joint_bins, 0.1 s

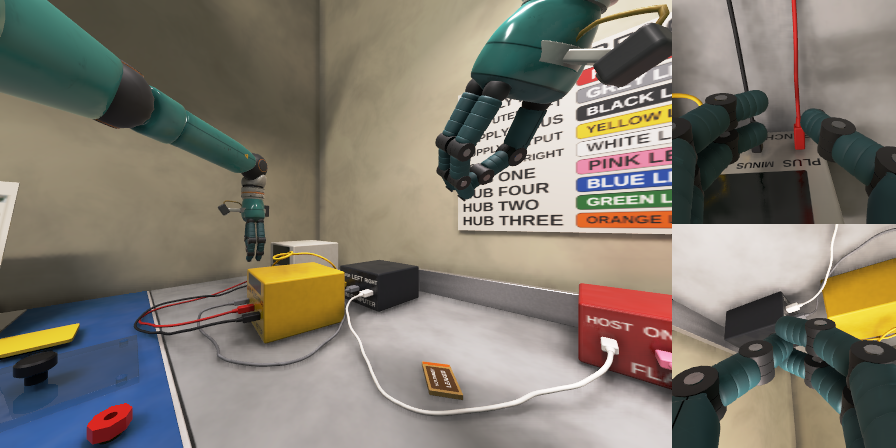R joints 118 47 -62 114 82 -73 -42, 462 85 233, 35 48 -81, -77 63 4, 0, tips 0 -3 144, 12 3 145, -12 3 146. L joints 120 89 -113 58 -63 82 58, 524 586 106, -2 0 -100, 35 94 -1, 21, tips 0 19 145, 12 -18 146, -12 -18 146. Torso joints 406. Base. Head 36 0. Camera 172 53 187, 81 59 0, 59 -81 0

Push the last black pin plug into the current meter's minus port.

130 135 130 132 137 118 133 0 128 128 128 128 128 128 128 128 128 122 119 130 114 132 129 122 42 128 128 128 128 128 128 128 128 128 128 128 128 128 128 128
